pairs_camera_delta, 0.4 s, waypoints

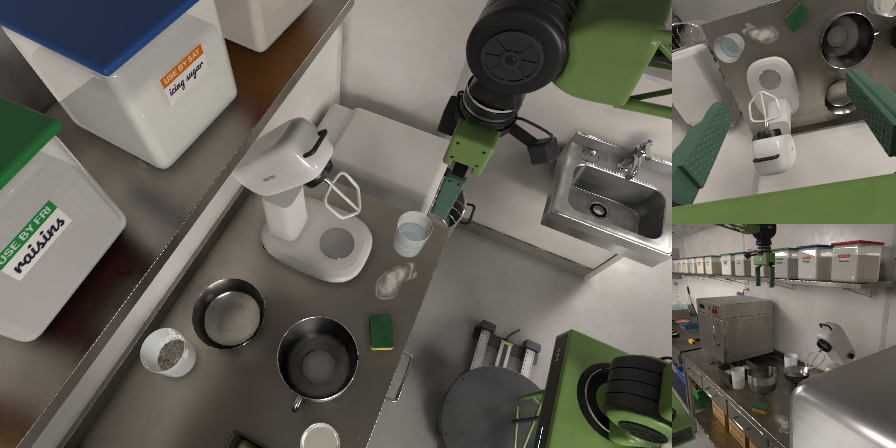R 170 -67 599, -2 47 88, -43 79 -44, 104. Base. Camera 1205, 2 -47 -88

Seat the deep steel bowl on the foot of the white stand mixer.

position x=+0 y=+1 z=+0 | base forward=+0 left=-76 turn_left=-0.1
